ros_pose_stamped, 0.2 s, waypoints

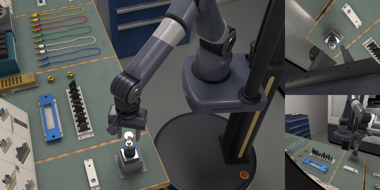R 416 376 172, 1 0 -100, 97 -25 1, 48. Base. Camera 413 985 1054, -4 -66 -75, -100 7 0
pose: {position: {x: 0.4162, y: 0.3756, z: 0.1716}, orientation: {x: 0.790, y: 0.613, z: 0.002, w: 0.002}}
gripper: {position: 0.0477}
base: {forward: 0.0000, left: 0.0000, turn_left: 0.000}

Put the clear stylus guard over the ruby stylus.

pose: {position: {x: 0.4168, y: 0.3756, z: 0.1808}, orientation: {x: 0.790, y: 0.613, z: 0.001, w: 0.003}}
